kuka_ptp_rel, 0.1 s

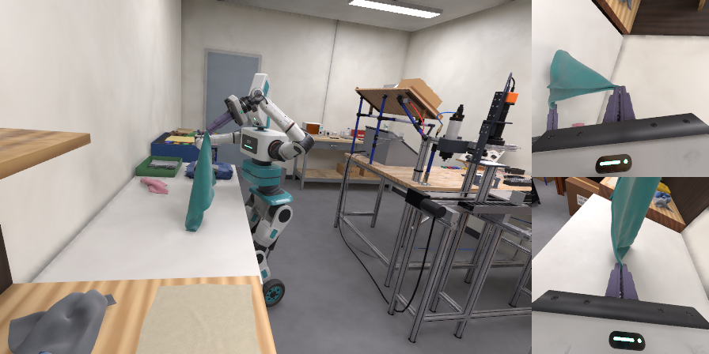R joints 84 18 -94 102 -127 36 22, 499 162 949, 38 73 -57, 93 -31 22, 3. L joints 139 66 -94 97 92 -80 -46, 544 361 1296, 80 -8 -60, 60 24 76, 3. Torso joints 332. Base. Camera 964 1470 1455, -53 -80 -29, -85 52 9

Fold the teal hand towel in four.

R: PTP_REL {A1 2.37, A2 2.05, A3 -0.01, A4 3.13, A5 0.92, A6 2.97, A7 -0.01}
R: GRIP(0.0)
L: PTP_REL {A1 0.25, A2 -0.66, A3 -0.28, A4 0.03, A5 0.19, A6 -0.90, A7 -0.06}
L: GRIP(0.1)
